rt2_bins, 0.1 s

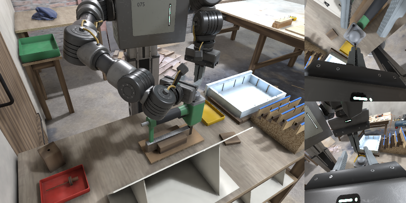R 557 -9 307, -61 77 -17, 79 62 0, 51. L 512 50 273, 1 0 -100, -80 -60 0, 3. Base. Camera 1093 -322 687, -75 25 -61, 31 95 1

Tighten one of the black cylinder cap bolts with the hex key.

0 128 128 128 128 128 128 138 128 128 128 128 128 128 255 128 128 128
